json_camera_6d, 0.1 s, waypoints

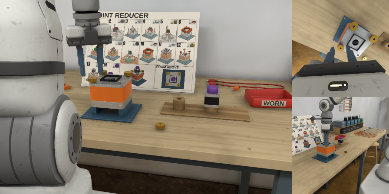R -147 -72 758, 1 93 36, 94 -13 32, 36. Base. Camera 334, -1 -94 -35
{"arm": {"position": [-0.147, -0.072, 0.758], "rotation": [-0.344, -0.332, 0.878, 0.939, -0.133, 0.318], "gripper": 0.036}, "base": [0.000, 0.000, 0.000]}

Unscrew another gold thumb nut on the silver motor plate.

{"arm": {"position": [-0.147, -0.068, 0.758], "rotation": [-0.315, -0.339, 0.887, 0.949, -0.123, 0.290], "gripper": 0.036}, "base": [0.000, 0.000, 0.000]}
